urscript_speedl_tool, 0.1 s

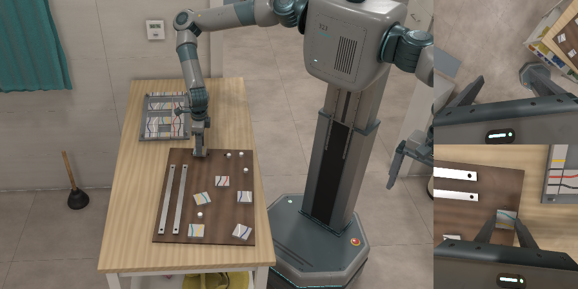R -74 1219 1406, 0 100 0, 9 0 100, 54. L 482 785 723, 0 100 0, -73 0 68, 128. Base. Camera 1262, 0 65 76, 100 0 0

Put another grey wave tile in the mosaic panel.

speedl(in_tool([0.130, 0.097, -0.072, 0.00, 0.01, -0.13]), a=5) # right
rq_move(163) # right
speedl(in_tool([0.000, 0.000, 0.000, 0.00, 0.00, 0.00]), a=5) # left
rq_move(0) # left
set_base([0.000, 0.000, 0.00])
